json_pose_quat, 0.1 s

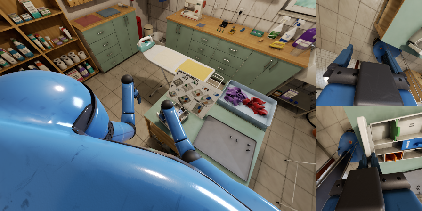R 412 134 126, -1 0 -100, 93 -37 -1, 14. L 440 429 182, 0 0 -100, 0 -100 0, 94. Base. Camera 91 31 905, 46 23 -86, 45 -89 0
{"right": {"position": [0.412, 0.134, 0.126], "rotation": [0.003, -0.828, -0.561, 0.002], "gripper": 0.014}, "left": {"position": [0.440, 0.429, 0.182], "rotation": [0.000, 1.000, 0.001, 0.000], "gripper": 0.094}, "base": [0.000, 0.000, 0.000]}

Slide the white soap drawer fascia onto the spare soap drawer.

{"right": {"position": [0.412, 0.134, 0.123], "gripper": 0.000}}
